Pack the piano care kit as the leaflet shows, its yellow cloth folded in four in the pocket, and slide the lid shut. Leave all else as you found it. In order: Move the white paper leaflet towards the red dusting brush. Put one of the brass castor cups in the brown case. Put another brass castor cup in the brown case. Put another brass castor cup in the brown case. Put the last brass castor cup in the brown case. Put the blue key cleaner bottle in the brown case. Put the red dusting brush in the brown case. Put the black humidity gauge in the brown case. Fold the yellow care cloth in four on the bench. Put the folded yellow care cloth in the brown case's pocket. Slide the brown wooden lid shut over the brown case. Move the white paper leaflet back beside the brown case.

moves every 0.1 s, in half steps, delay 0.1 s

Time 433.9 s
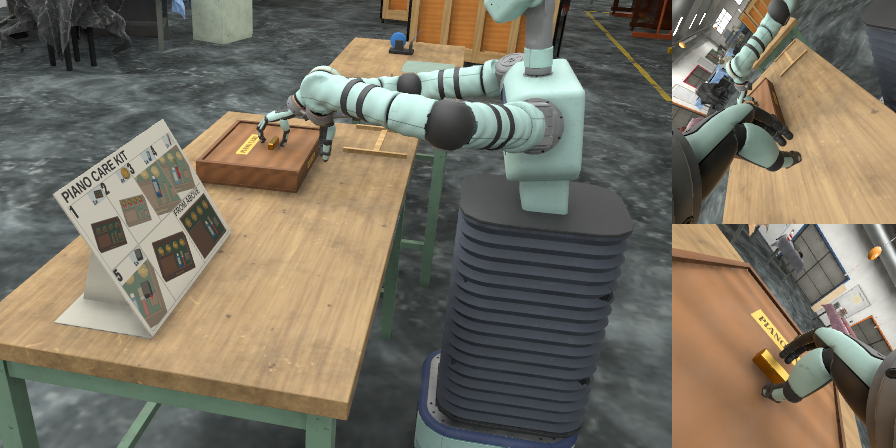C527 R460664698487599505402486510044t512511604i517568605m504567605e560627721 L499635594501600502502502400019t513476605i518445606m504445606e554591527

Rm500501500
hold
Rt501498500
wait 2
R504484500
R506468501
R510452503498502499500t500501500
R516442508499504497500
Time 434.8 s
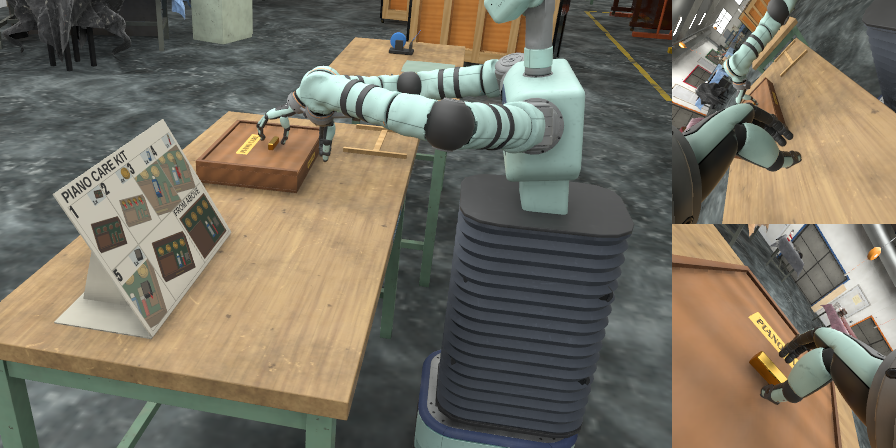C527 R460661698487599505402486510046t513509604i517568605m504568605e560626721 L499635594501600502502502400019t513476605i518445606m504445606e554591527

R528440521497508496500
R541444530496512494500
R548448538496514491500
R551448541494516490500
R553448541494518490500
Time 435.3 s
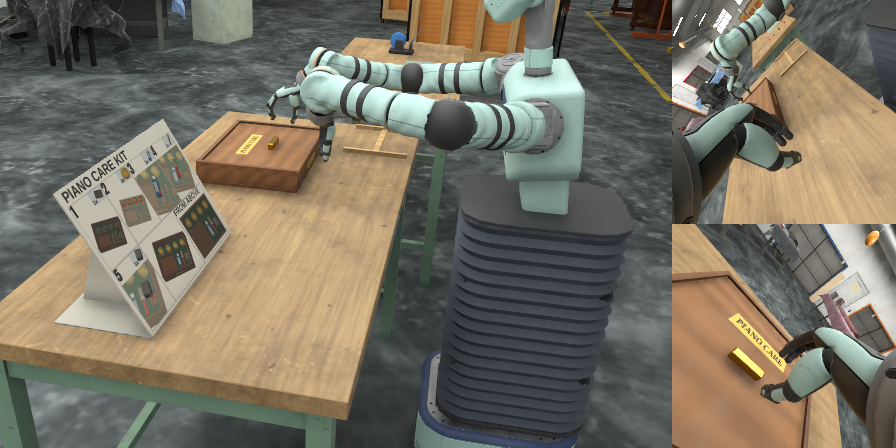C527 R468646704491600503402491519045t513510604i517568605m504568605e563621729 L499635594501600502502502400019t513476605i518445606m504445606e554591527

R555448541494518490500
R554446543496516491500
R552444544496516489500e520464532
R552444544495516488500
R554448543494518490500
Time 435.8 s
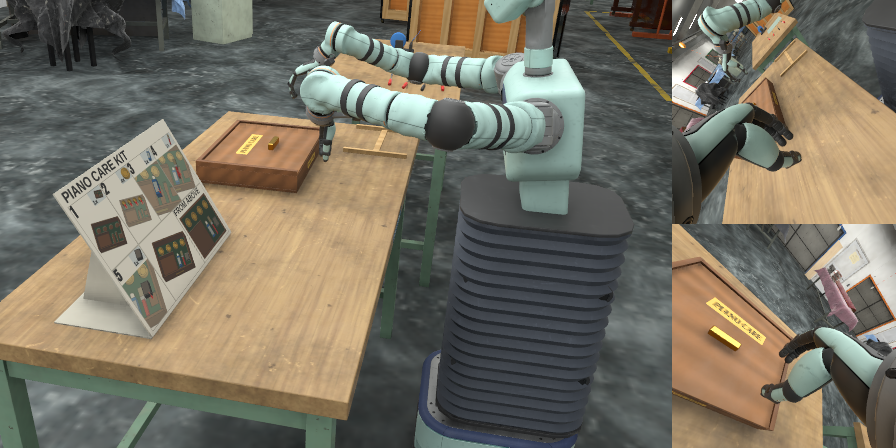C527 R483631716500600499407501536045t513510604i517568605m504568605e570613742 L499635594501600502502502400019t513476605i518445606m504445606e554591527

R556452544495518493500
R557456547495518493500
R559462552495520493500
R558468554496520494500
R558468554496520494500
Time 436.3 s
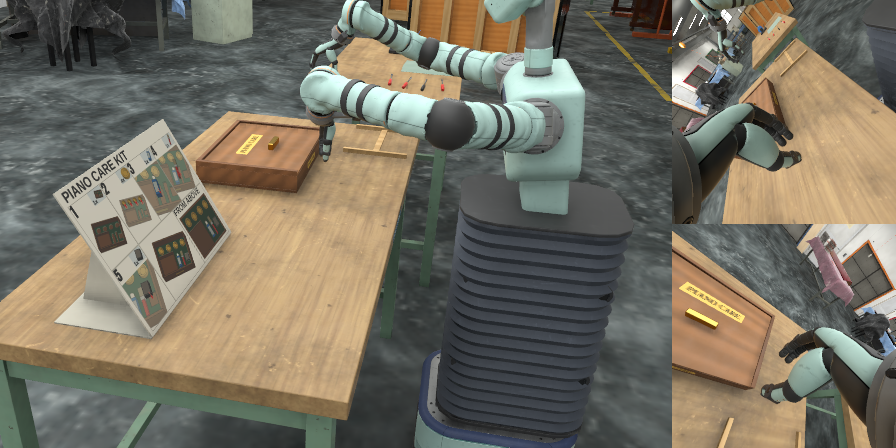C527 R497621728505600494414507550045t513510604i517568605m504568605e577606751 L499635594501600502502502400019t513476605i518445606m504445606e554591527

R559466552495520493500
R559468552495520493500
R559470552496520494500
R559470552496520494500
R558470554496520494500
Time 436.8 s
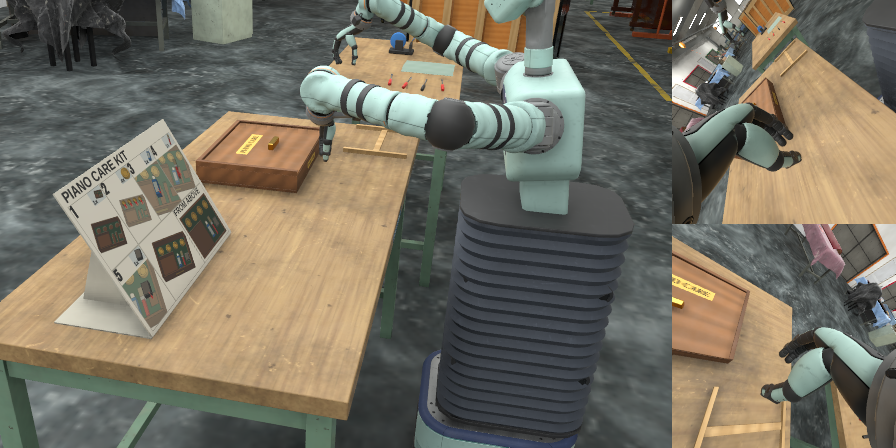C527 R512613743508599489425513565045t513510604i517568605m504568605e590598759 L499635594501600502502502400019t513476605i518445606m504445606e554591527

R560470555496520496500
R558470554496518496500
R553472549496516494500
R548474542498516495500
R537480532497514496500
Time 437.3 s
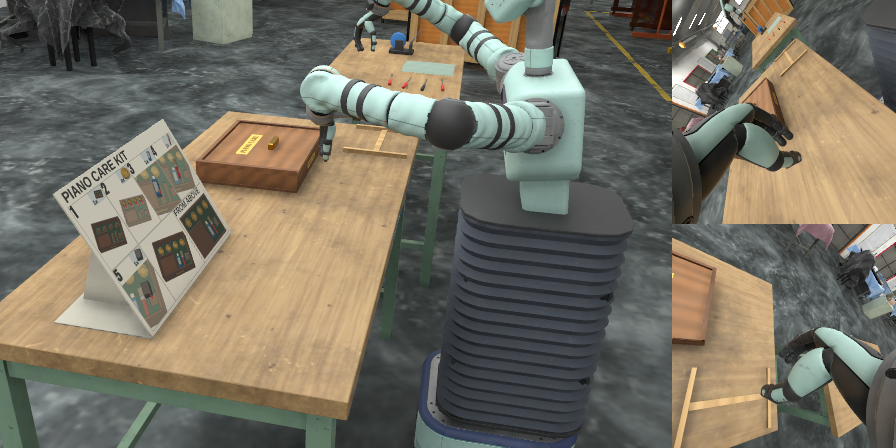C527 R527606758510598483438519576045t513510604i517568605m504568605e604591764 L499635594501600502502502400019t513476605i518445606m504445606e554591527

R527486522499508497500
R514492512501504498500
hold
R503496499500500500500
hold
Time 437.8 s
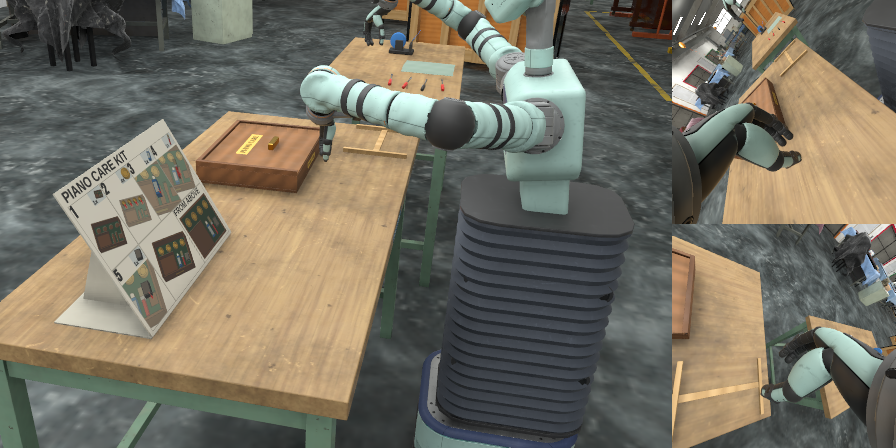C527 R533603764511598482445521580045t513510604i517568605m504568605e609588765 L499635594501600502502502400019t513476605i518445606m504445606e554591527

hold
hold
B501502502
B504506507
B509513514
B513521522
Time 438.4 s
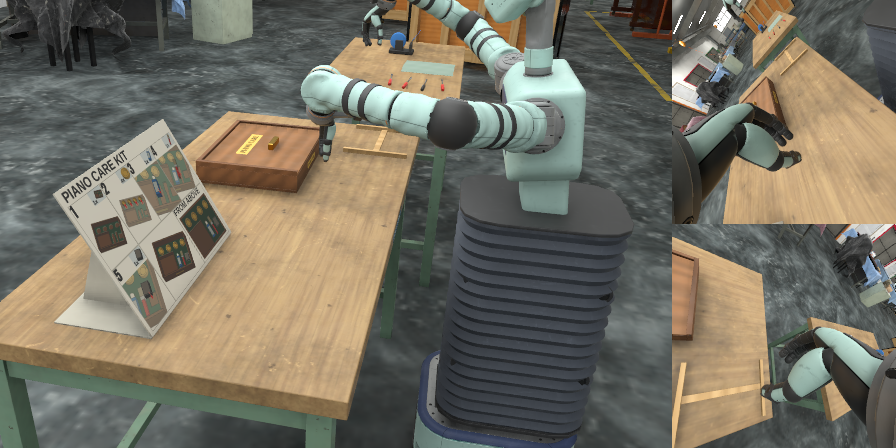C527 R528603760511598481443522579045t513510604i517568605m504568605e603588762 L498634589501600502504502400019t513476605i518445606m504445606e554591523

B517528529
R496494489 B521534536
B525540542
B527545547
B530549552
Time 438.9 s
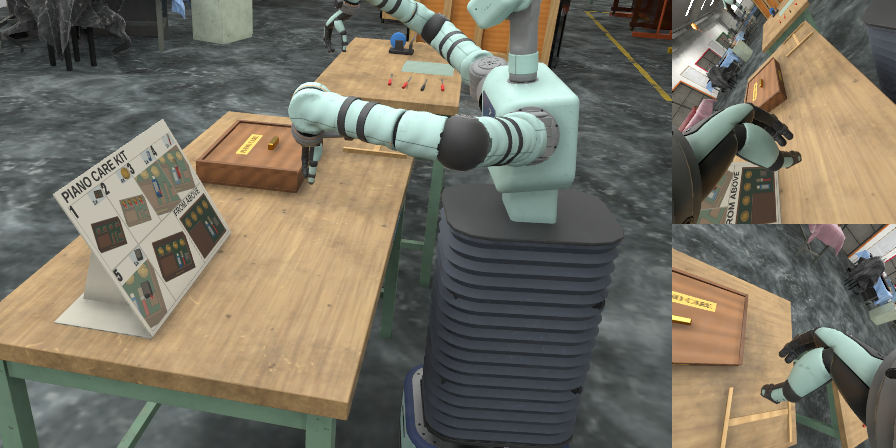C527 R499603729514598483433522571045t513510604i517568605m504568605e578588745 L491635556501600502517502401019t513476605i518445606m504445606e555591501

B532553556
B533557559
B534559562
B535559563
B535559562
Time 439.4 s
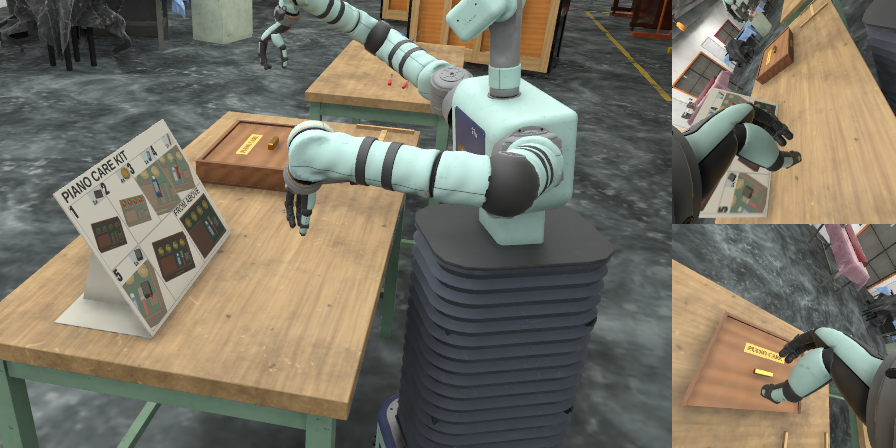C527 R459603668517598487419522555045t513510604i517568605m504568605e534588703 L490635498500600502538502408019t513476605i518445606m504445606e564591460

B535559561
B534558560
B532554557
B530551554
B528547549
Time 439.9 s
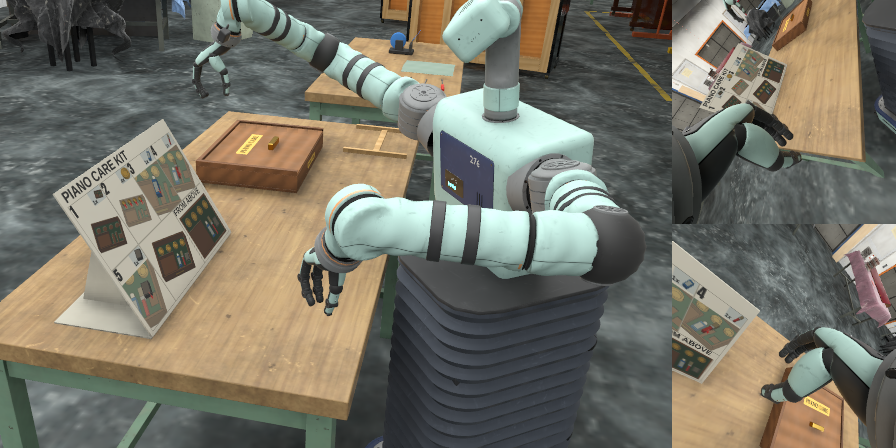C527 R433603598520598491409521535045t513510604i517568605m504568605e498588648 L502635439500600503558502419019t513476605i518445606m504445606e583591419

B525541544
B522535538
B518529531
B514523524
B510516517
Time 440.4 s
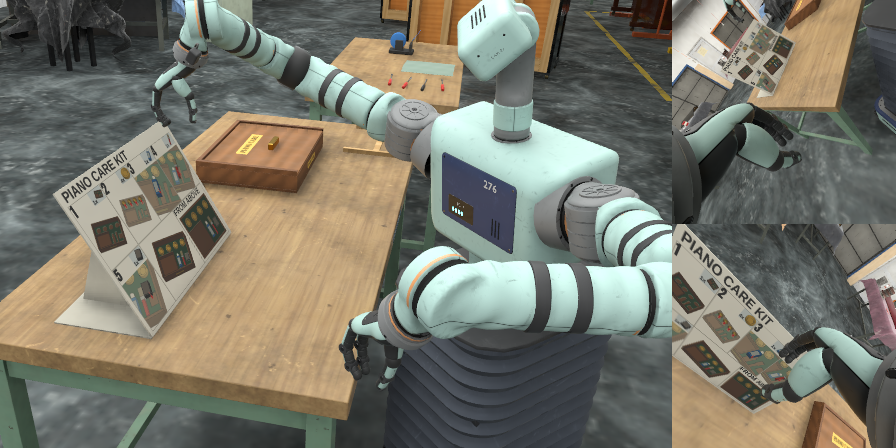C527 R426603550521598495405521521045t513510604i517568605m504568605e481588607 L517635403499600503570502428019t513476605i518445606m504445606e602591394

B506509509
hold
hold
hold
hold
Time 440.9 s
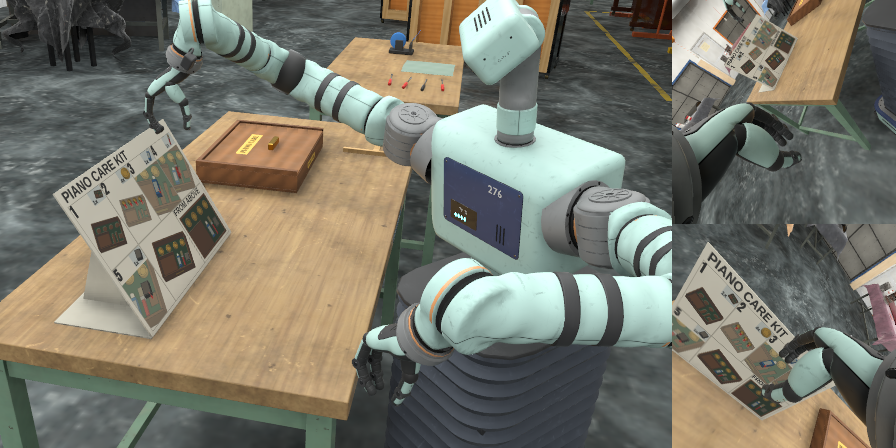C527 R425603543521598495404521519045t513510604i517568605m504568605e479588598 L520634399499600502571502430019t513476605i518445606m504445606e606591389

hold
hold
hold
hold
hold
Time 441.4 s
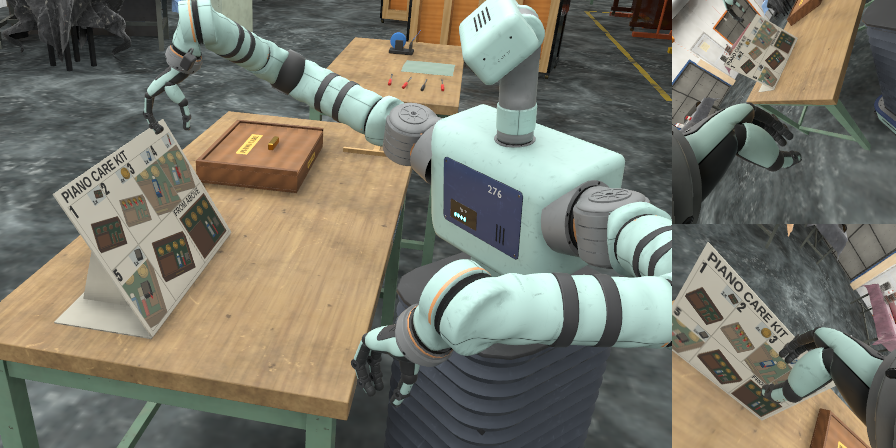C527 R425603543521598495404521519045t513510604i517568605m504568605e479588598 L520635398499600502571502430019t513476605i518445606m504445606e606591389

R493498501
R482500500
R473502500501500503500
R466504501500500504500
R457504501500500504500
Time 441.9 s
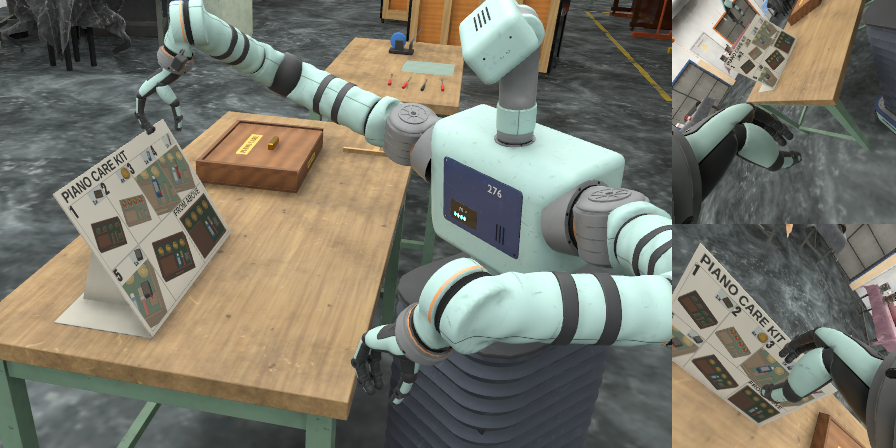C527 R420603543520598495404520519045t513510604i517568605m504568605e477589595 L520635398499600502571502430019t513476605i518445606m504445606e606591389

R453504501502500505500
R453504499502500505500
R453506499501500507500
R453506501
R454508502500500504500
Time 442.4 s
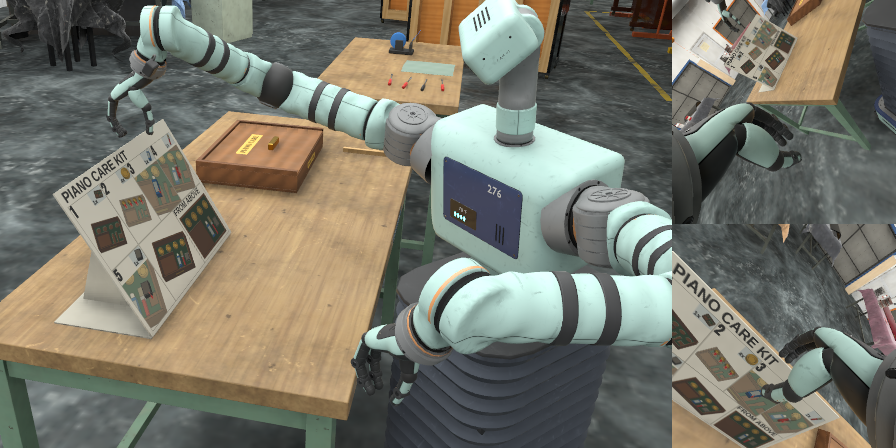C527 R406606543516599495403517519045t513510604i517568605m504568605e472593588 L520635398499600502571502430019t513476605i518445606m504445606e606591389

R459514502
R465520503
R479528503500500496500
R493536501498500490500
R504536500497500487500
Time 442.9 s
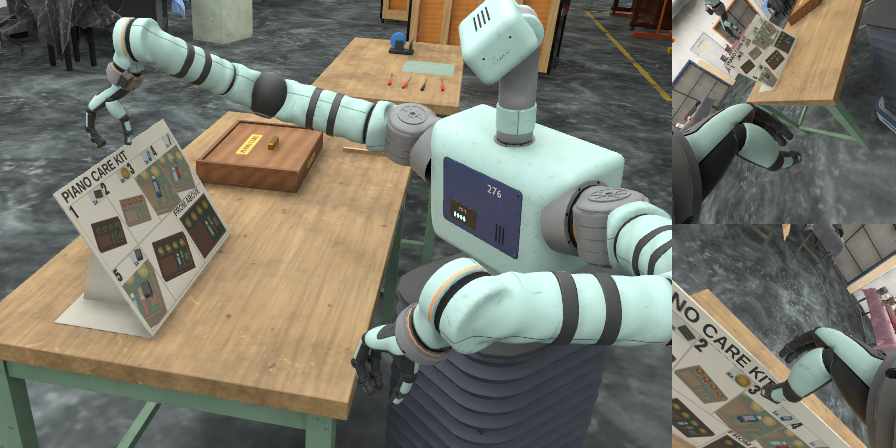C527 R396612543519598495404520519045t513510604i517568605m504568605e469596580 L520635398499600502571502430019t513476605i518445606m504445606e606591389

R512532499497500487500
R512524499496500489500
R510516498497500492500
R507506499
hold
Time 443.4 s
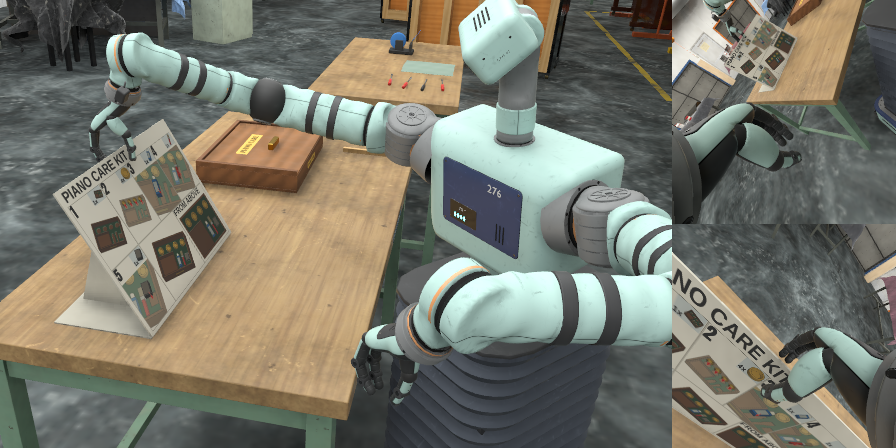C527 R398620543529596493406529518045t513510604i517568605m504568605e469599579 L520635398499600502571502430019t513476605i518445606m504445606e606591389

hold
hold
hold
R504498500
hold
R504496500
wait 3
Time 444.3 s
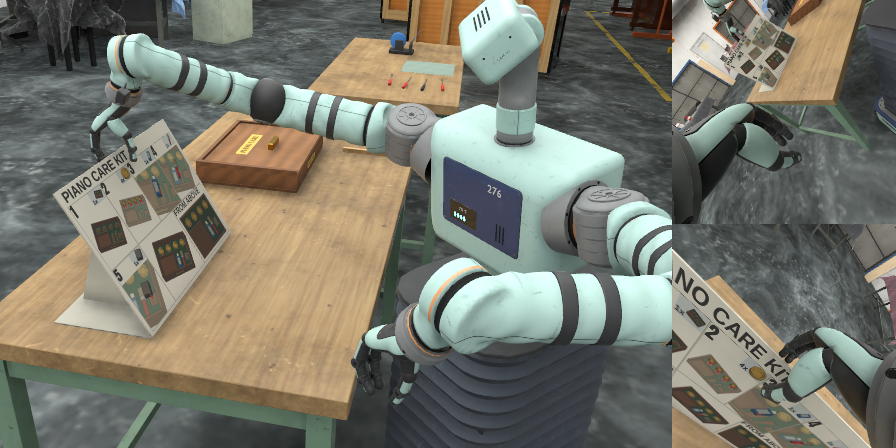C527 R399620542529596493406529518045t513510604i517568605m504568605e469599579 L520635398499600502571502430019t513476605i518445606m504445606e606591389

Rt500505500i500495500m500496500
hold
Rt500505500i500495500m500496500
Rt499504500i500496500m500496500
Rt499504500i500496500m500496500
Rt500504500i500496500m500496500
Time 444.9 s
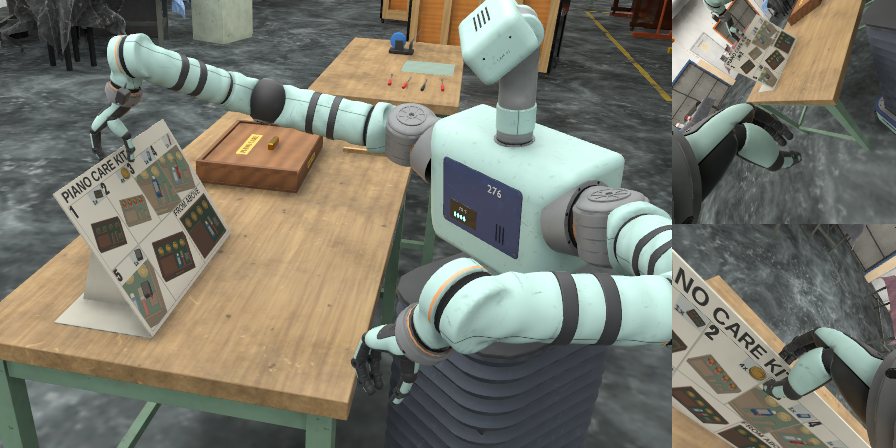C527 R399620542529596493406529518033t513516604i517562605m504563605e469599579 L520635398499600502571502430019t513476605i518445606m504445606e606591389

Rt500504500i500496500m500496500
Rt500504500i501496500m500496500
Rt500504500i501496500m500496500
Rt500504500i500496500m500496500
Rt500504500i500496500m500496500
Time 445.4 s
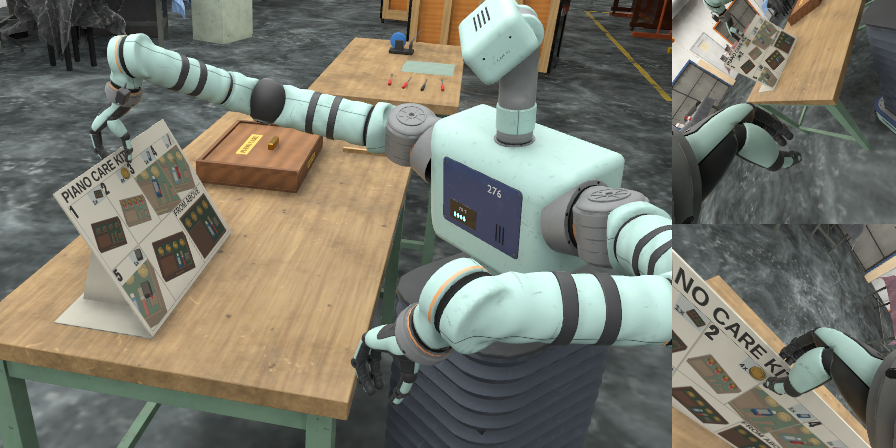C527 R399620542529596493406529518021t513522605i518556605m504557605e469599579 L520635398499600502571502430019t513476605i518445606m504445606e606591389

Rt500504500i500496500m500496500
Rt500504500i500496500m500496500
Rt500505500i500496500m500496500
Rt500505500i500495500m500496500
Rt500505500i500495500m499496500
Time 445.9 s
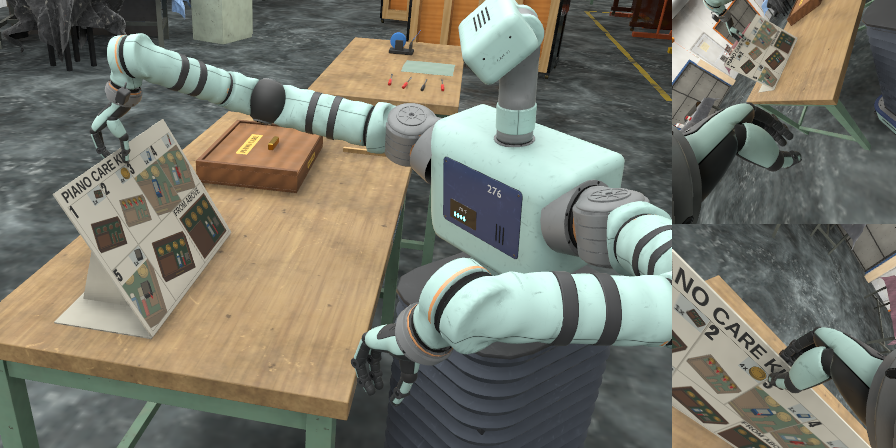C527 R399620542529596493406529518009t513528605i518550605m504550605e469599579 L520635398499600502571502430019t513476605i518445606m504445606e606591389

Rt499500500i500495500m499496500
Rt500499499i500495500m500496500
Ri500496500m500495500
Rt500501500m500497500
Rt501510498i499495498m500499499
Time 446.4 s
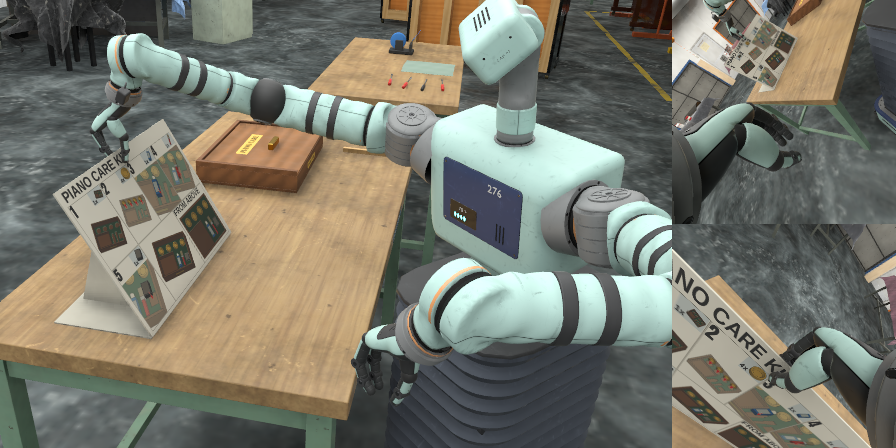C527 R399620542529596493406529518003t513528604i518543606m503544605e469599579 L520635398499600502571502430019t513476605i518445606m504445606e606591389

Rt502521493i499488494m501497497
Rt503529486i498483490m501493495
hold
Ri495482490m500492496
Ri497481490
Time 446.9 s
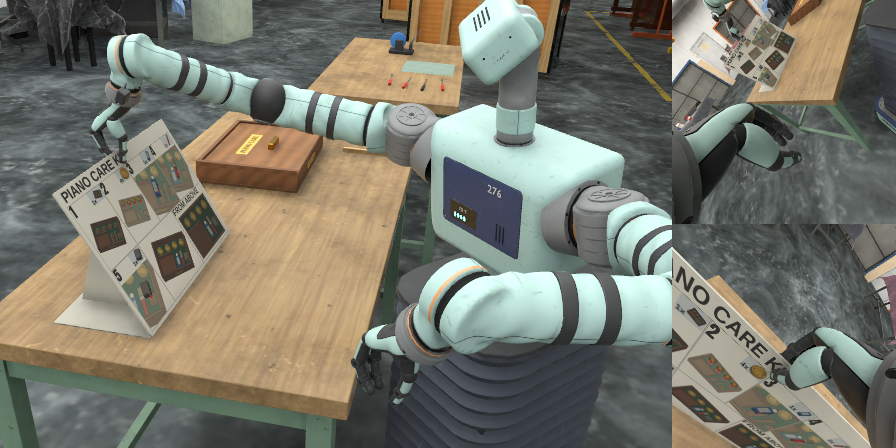C527 R399620542529596493406529518000t513533604i518543605m504544604e469599579 L520635398499600502571502430019t513476605i518445606m504445606e606591389

hold
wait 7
R509494500
R516490499501500503500
R521486499i498480489
R526482497501500503500
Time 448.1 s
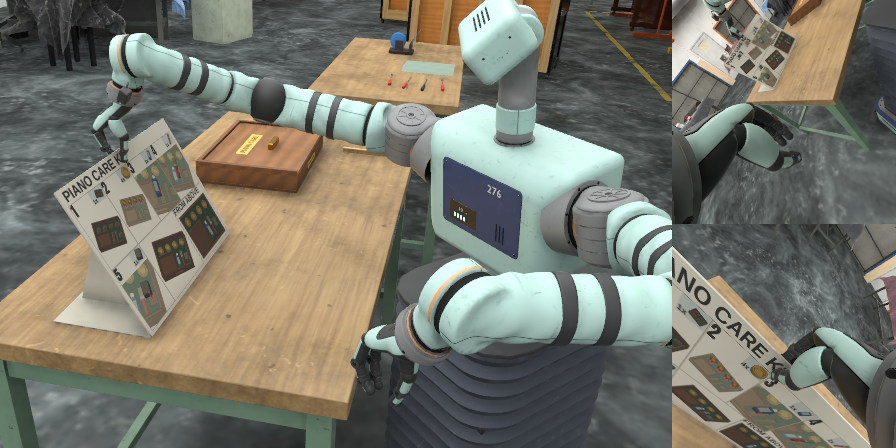C527 R400620542528596493406528518000t512534603i517543605m503544604e469599581 L520635398499600502571502430019t513476605i518445606m504445606e606591389

R531482496500500504500
R532480494500500504500
R532480494500500504500
R535482493500500504500
R535484493501500503500
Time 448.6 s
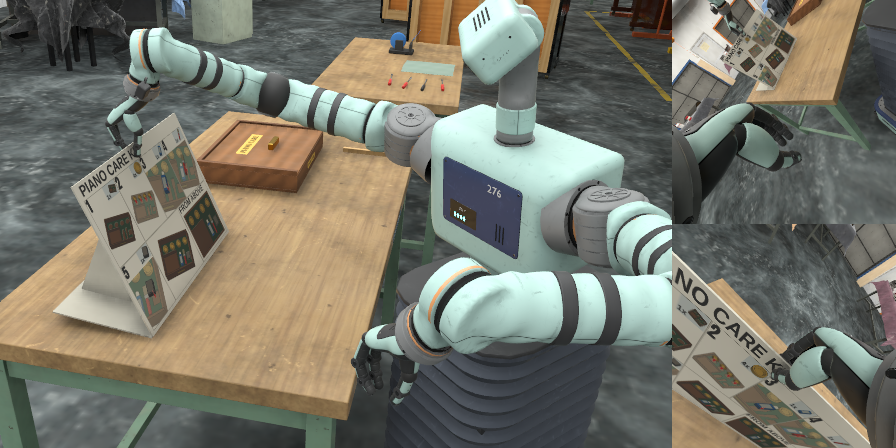C527 R407616541523597494405524518000t512533604i518543605m503544604e472597587 L520635398499600502571502430019t513476605i518445606m504445606e606591389

R534484495501500503500
R535484493500500504500
R534482495500500504500
R526478497
R519474498500500500500
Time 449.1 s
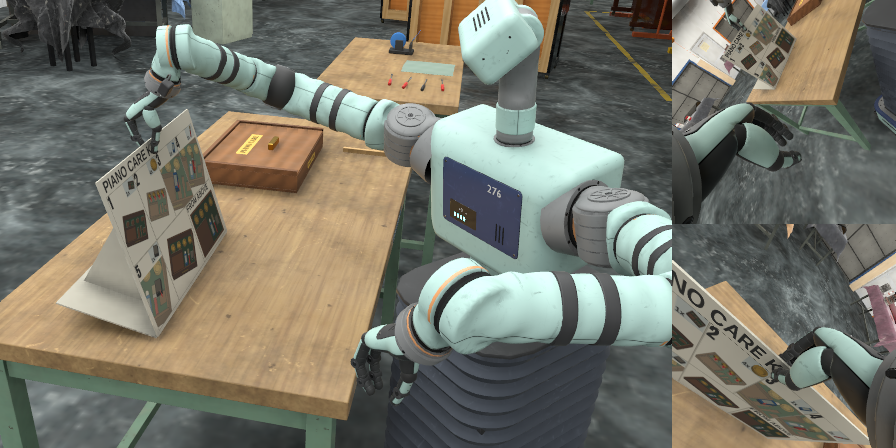C527 R416613539519598495404519519000t512533604i518542605m503544604e474595593 L520635398499600502571502430019t513476605i518445606m504445606e606591389

R510470498
R505464498
R504460500t505525487
R506460501
R505462503
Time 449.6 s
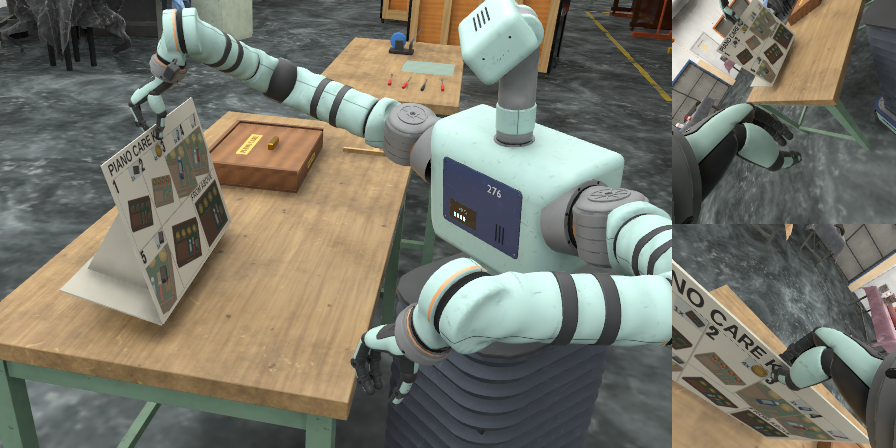C527 R418605538519598495404520519000t512533604i518542605m503544604e475591591 L520635398499600502571502430019t513476605i518445606m504445606e606591389

R506462501
R504462500
R504464500
R503466499
R503468499
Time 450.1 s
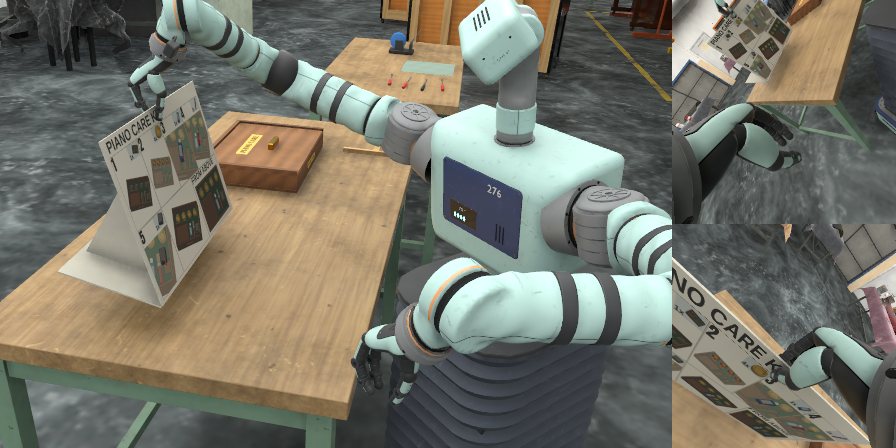C527 R419596539519598495404520519000t513533604i518542605m503544604e475586589 L520635398499600502571502430019t513476605i518445606m504445606e606591389

R504474502
R504480502
hold
hold
hold
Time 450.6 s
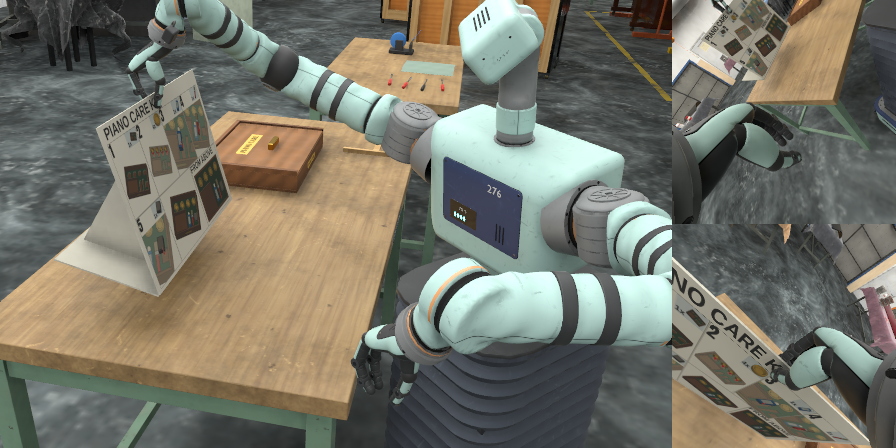C527 R419591539519598495404520519000t513533604i518542605m503544604e475583586 L520635398499600502571502430019t513476605i518445606m504445606e606591389

hold
R504494500
hold
hold
hold
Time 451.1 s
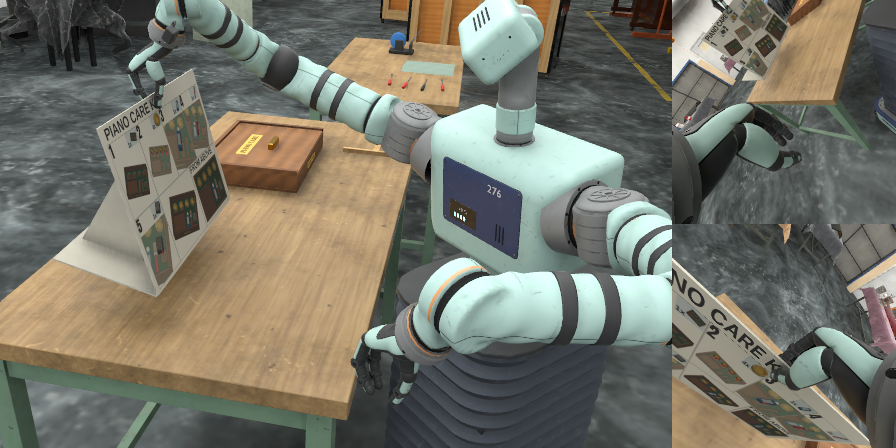C527 R419591538519598495404519519000t513533604i518542605m503544604e475583586 L520635398499600502571502430019t513476605i518445606m504445606e606591389

B498500500
B494498500
B487496500
B480494500
B473492500
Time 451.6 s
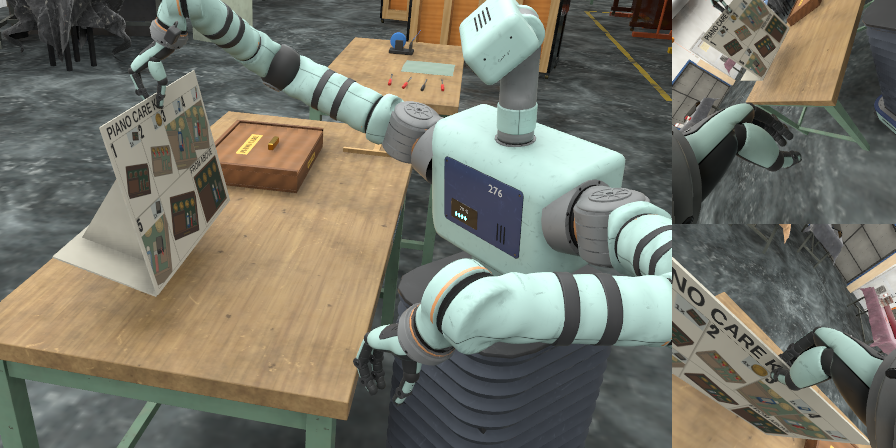C527 R421591541519598495404520519000t513533604i518542605m503544604e479583591 L522635401500600503571502430019t513476605i518445606m504445606e610591393

B466490500
B460488500
B455486500
B450485500
B446483500
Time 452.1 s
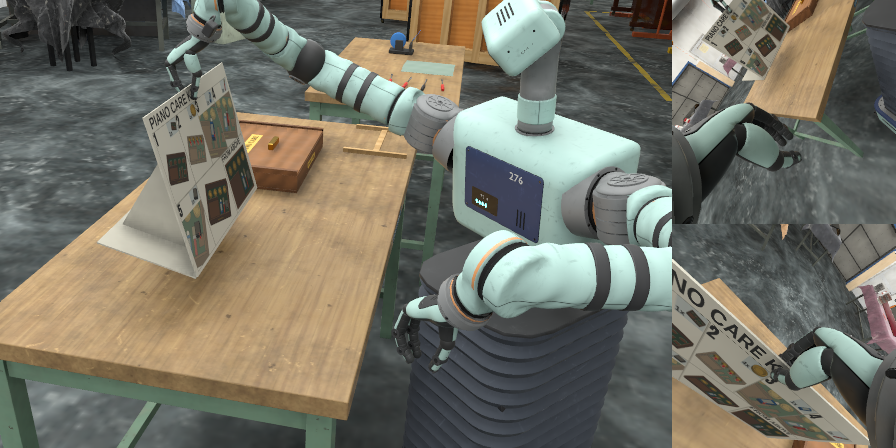C527 R434591556519598495404519519000t513533604i518542605m503544604e490583605 L535635416499600502571502430019t513476605i518445606m504445606e622591407

B442482500
B438481500
B435481500
B434480500
B433480499
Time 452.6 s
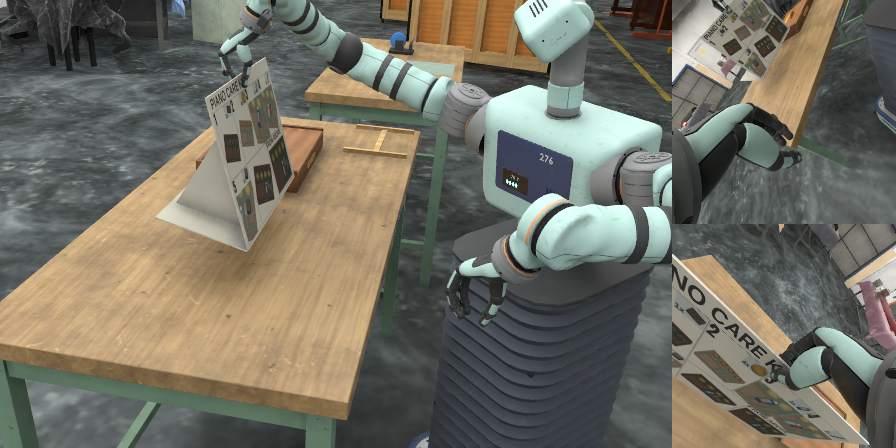C527 R456591583519598495404520519000t513533604i518542605m503544604e512583631 L557635443499600502571502430019t513476605i518445606m504445606e643591433

B432479500
B433479500
B434480500
B435481500
B438481500
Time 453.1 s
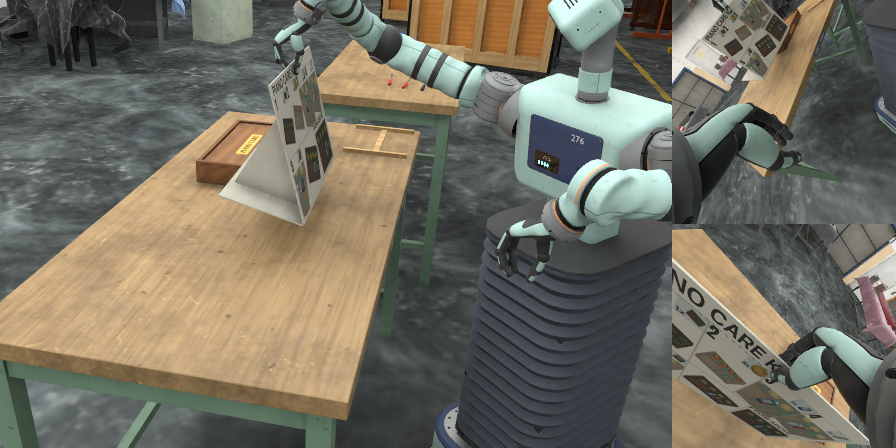C527 R480591613519598494404520519000t513533604i518542605m503544604e536583661 L581634473499600502571502430019t513476605i518445606m504445606e668591463

B442482500
B445484500
Rm501491495 B449485500
B455486500
B460488500
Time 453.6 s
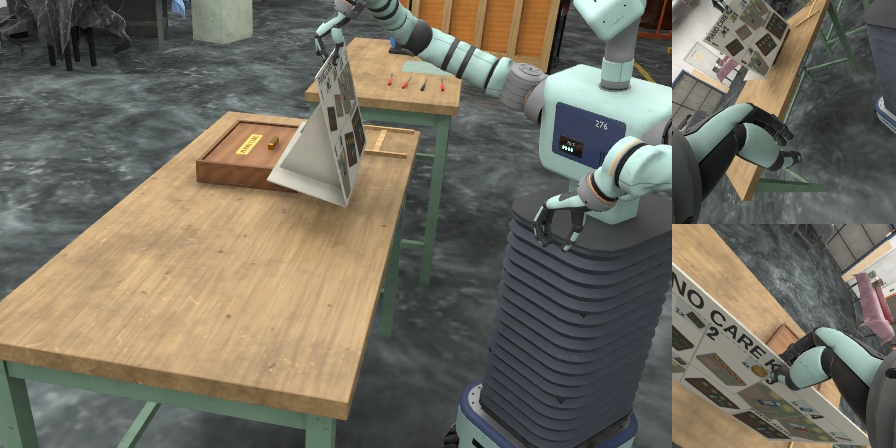C527 R502591639519598494404520519000t513533604i518542605m504544604e558583686 L603635499499600502571502430019t513476605i518445606m504445606e689591489

B466490499
B473492499
B479493500
B486495500
B493498500
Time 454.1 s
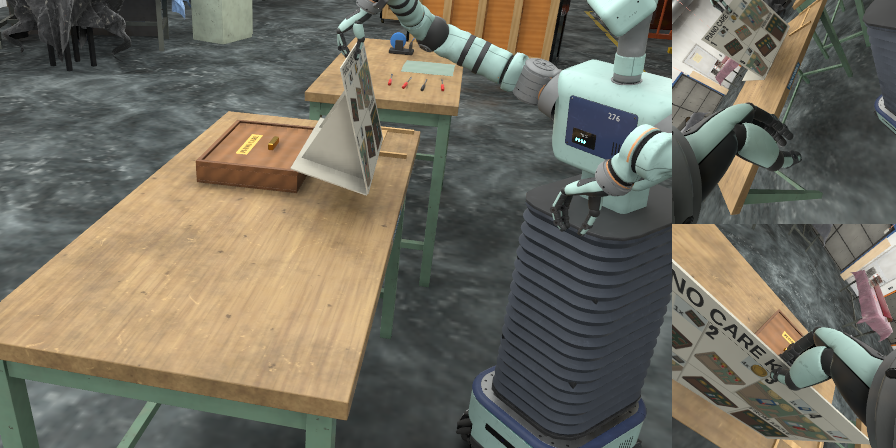C527 R514591653519598494404519519000t513533604i518542605m506544604e569584700 L614634513499600502571502430019t513476605i518445606m504445606e700591503

hold
hold
hold
Rt505525487m499490494
hold
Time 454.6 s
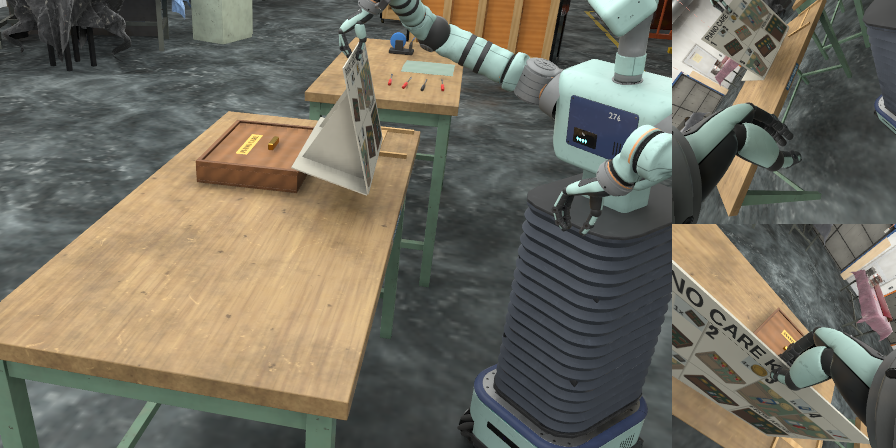C527 R514591654519598495404520519000t513533604i518542605m506544604e571583702 L615635514499600502571502430019t513476605i518445606m504445606e702591504

hold
hold
hold
R505498498
R510502498
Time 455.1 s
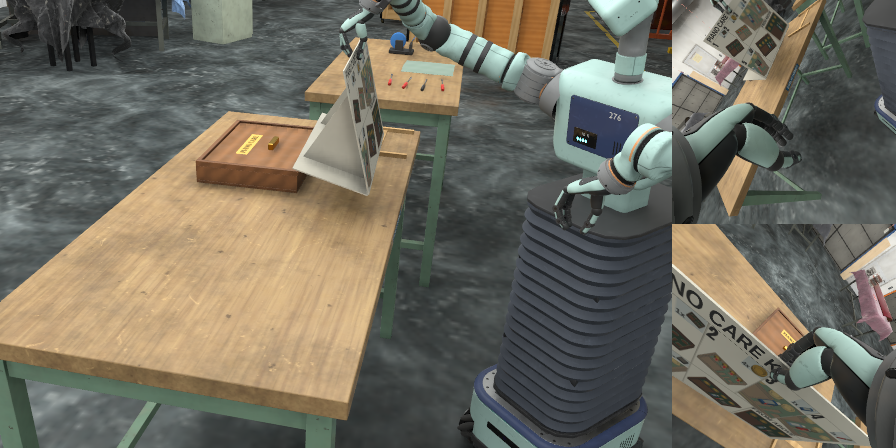C527 R515591654519598495404520519000t514533604i518542605m507543604e571583702 L615635514499600502571502430019t513476605i518445606m504445606e702591504

R513508497
R514512494500502500500
R515512492503502499500
R516514490503502499500t505526487i497482490m497489494
R517516488
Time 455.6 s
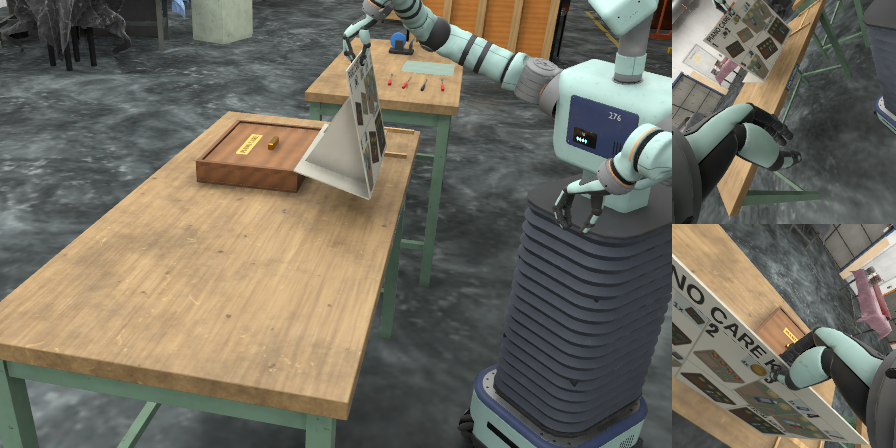C527 R517594653519598495404519520000t514533604i518542605m507543604e571584704 L615635514499600502571502430019t513476605i518445606m504445606e702591504

R518516491
R518516491501502498500m499491495
R516516490
R516516490
R515516492502502501500m497490494
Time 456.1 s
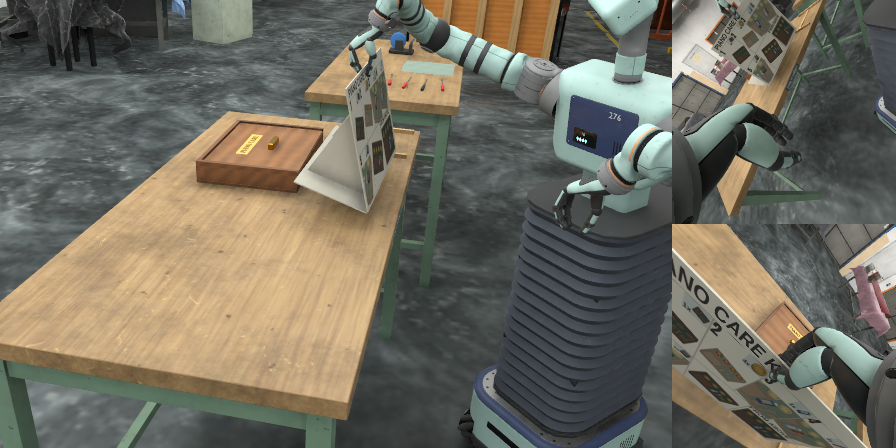C527 R521600650519598496404520522000t514533604i518542605m507542604e571585706 L615635514499600502571502430019t513476605i518445606m504445606e702591504

R514518494
R511520496
R507520499
R505520498t505527487m499491495
R505520498
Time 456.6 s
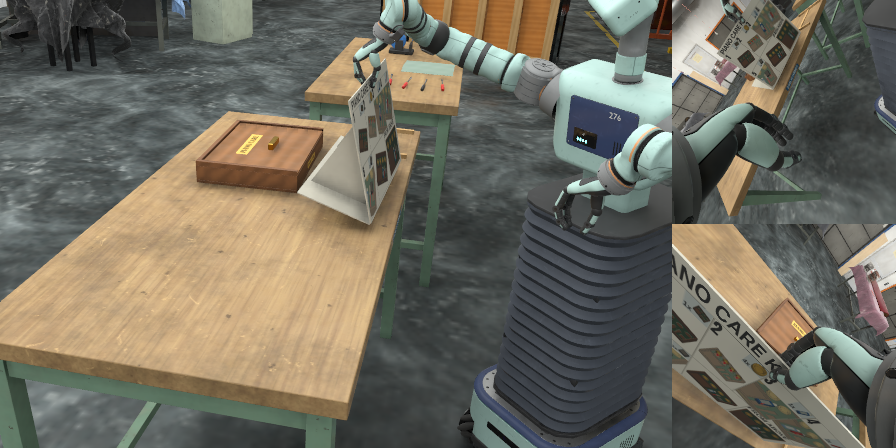C527 R524607648519598497404519523000t514532604i518542605m505542604e572587707 L615635514499600502571502430019t513476605i518445606m504445606e702591504

R504518500
R504512500t505527486i497482491m497490493
R504506500
R502500501
Rm499491495
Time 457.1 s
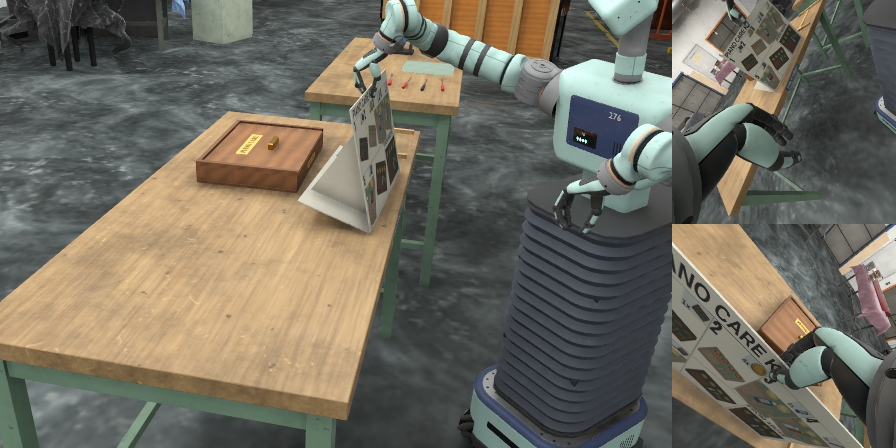C527 R524612648519598497404519523000t514532604i518542605m506542604e572589709 L615635514499600502571502430019t513476605i518445606m504445606e702591504

hold
R504496502
hold
hold
R499496502501500498500
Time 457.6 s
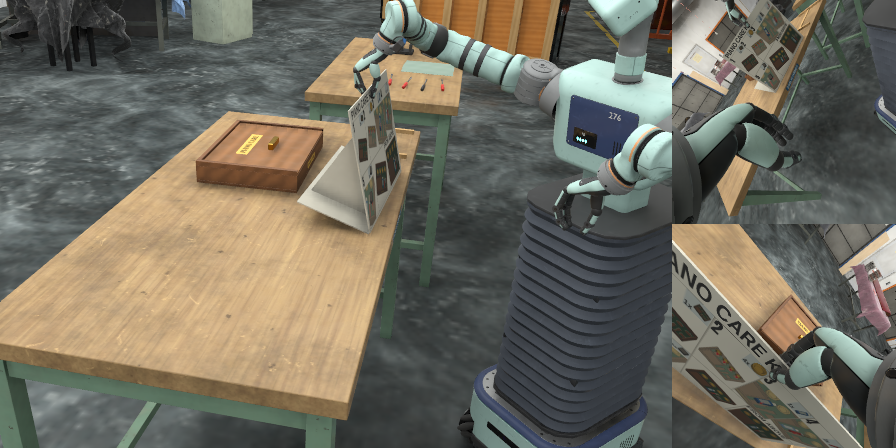C527 R524613648519598497404519523000t514533604i518542605m505543604e572589709 L615635514499600502571502430019t513476605i518445606m504445606e702591504

R495498502
R492500503499498497500
R487500504499496497500
R484500505499496497500
R484502505498496499500
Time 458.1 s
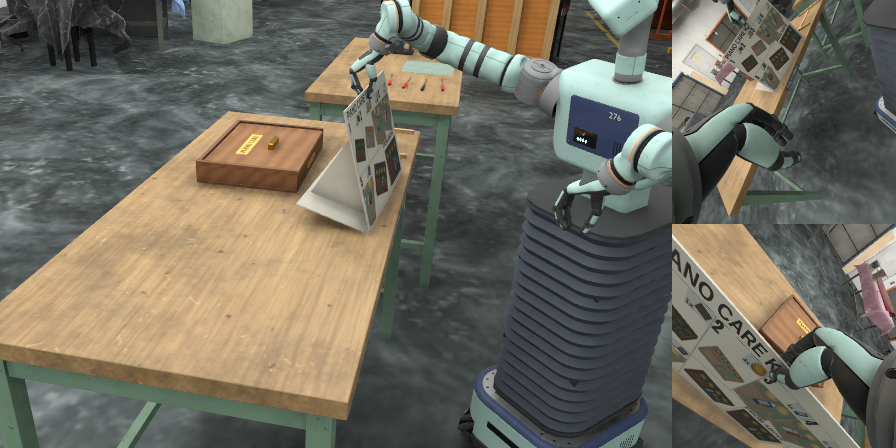C527 R521614648521598497405522521000t514533604i518542605m505543604e571591708 L615635514499600502571502430019t513476605i518445606m504445606e702591504

R483504507498496499500
R483504507499498497500
R484504505501498498500
R484504505501498498500i497481490m499492495e489518486 Le494502499
R484504505499498497500
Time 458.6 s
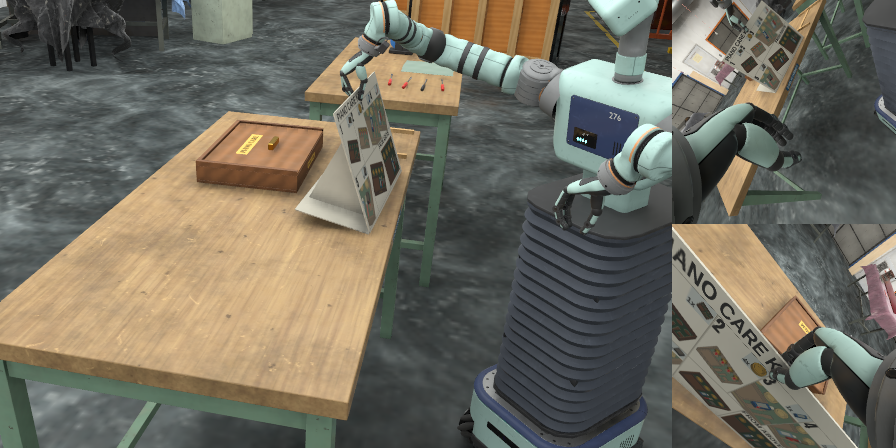C527 R516615650524597497405524518000t514533604i518543605m505542604e570592706 L615635514499600502571502430019t513476605i518445606m504445606e702591504

R484506505499500497500
R484506505499500497500m500495497
R484506505
R486508506501500498500
R487508504499500497500
